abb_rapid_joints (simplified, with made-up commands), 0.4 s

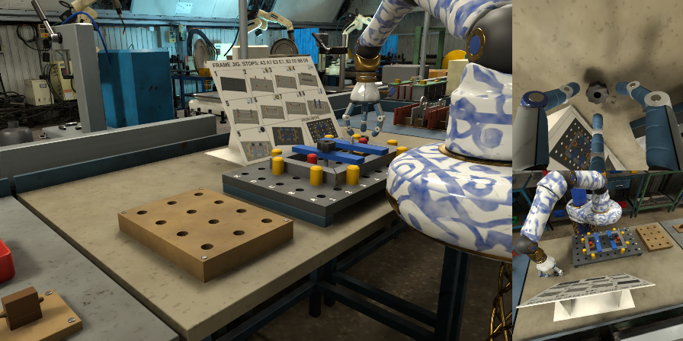R joints 86 61 3 58 -2 60 -158, 116 -609 42, 0 0 -100, 27 96 0, 62, tips 0 -39 147, 34 19 147, -33 20 147. Torso joints 594. Base. Camera 432 638 298, 2 -96 -29, -100 -1 -2
MoveAbsJ [86.0,61.4,2.5,58.5,-2.4,60.2,-157.8], v10, fine, tool0;
g_MoveTo 61.5;
Set_thumb [0.0,-38.6,146.6];
Set_index [33.9,19.5,147.0];
Set_middle [-33.3,19.5,146.9];
Set_torso [594.0];
Set_base [0.0,0.0,0.0];

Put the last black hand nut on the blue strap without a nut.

MoveAbsJ [86.2,62.3,3.1,58.5,-3.0,59.4,-160.2], v30, fine, tool0;
g_MoveTo 61.3;
Set_thumb [0.0,-38.8,146.7];
Set_index [33.8,19.5,147.1];
Set_middle [-32.9,19.9,146.8];
Set_base [0.0,0.1,0.0];
